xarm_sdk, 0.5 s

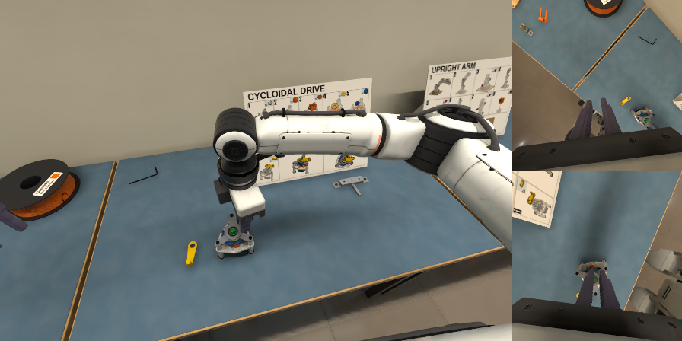R 394 -19 120, -1 0 -100, -97 -23 1, 13. L 330 311 305, 0 0 -100, 82 -58 0, 21. Base. Head -9 48. Camera 148 -12 576, 66 -10 -74, -15 -99 0
right.set_servo_cartesian([394.3, -19.1, 120.2, 179.7, 0.2, -76.6])
right.set_gripper_position(87)
left.set_servo_cartesian([329.8, 310.6, 305.1, -179.8, 0.2, 54.8])
left.set_gripper_position(139)
base.move(0.0, 0.0, 0.0)
head.move(-8.5, 48.1)

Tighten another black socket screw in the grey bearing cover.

right.set_servo_cartesian([410.0, -9.3, 118.9, 180.0, 0.1, -25.4])
left.set_servo_cartesian([329.8, 310.6, 304.9, -179.8, 0.2, 54.8])
head.move(-8.7, 48.0)
